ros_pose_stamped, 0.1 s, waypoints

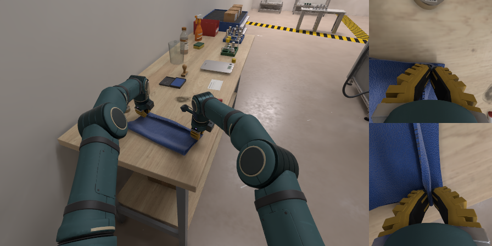R 684 202 929, 20 13 -97, 97 -18 18, 6. L 734 495 929, 28 13 -95, 95 -18 25, 1. Camera 90 31 1507, 71 28 -65, 37 -93 0
right_pose: {position: {x: 0.6835, y: 0.2017, z: 0.9290}, orientation: {x: 0.758, y: 0.641, z: 0.119, w: 0.017}}
right_gripper: {position: 0.0065}
left_pose: {position: {x: 0.7340, y: 0.4951, z: 0.9287}, orientation: {x: 0.752, y: 0.641, z: 0.150, w: 0.039}}
left_gripper: {position: 0.0011}

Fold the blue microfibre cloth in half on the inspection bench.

right_pose: {position: {x: 0.6839, y: 0.2021, z: 0.9286}, orientation: {x: 0.758, y: 0.641, z: 0.119, w: 0.017}}
right_gripper: {position: 0.0060}
left_pose: {position: {x: 0.7337, y: 0.4954, z: 0.9300}, orientation: {x: 0.752, y: 0.640, z: 0.151, w: 0.039}}
left_gripper: {position: 0.0022}
